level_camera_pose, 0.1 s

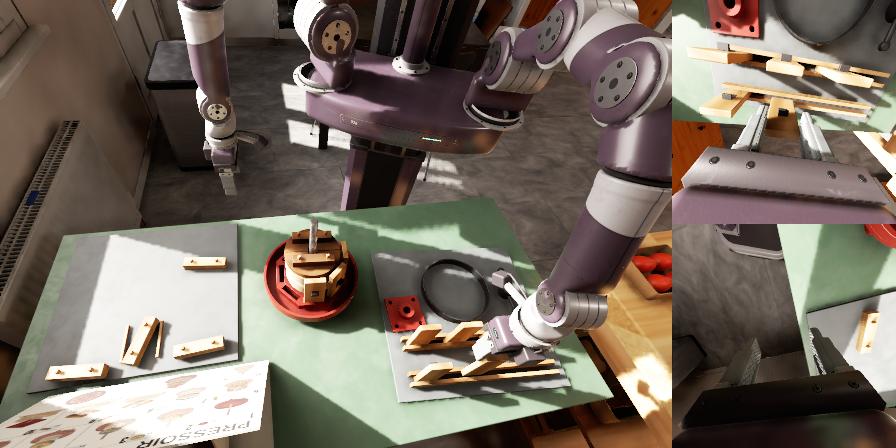R -216 628 604, 0 100 0, 11 0 -99, 70. L 353 614 181, 0 100 0, 100 0 7, 45. Base. Camera 760, 7 80 60, 100 -9 0
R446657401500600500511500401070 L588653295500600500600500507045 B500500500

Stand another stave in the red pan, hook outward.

L588653295500600500600500507035
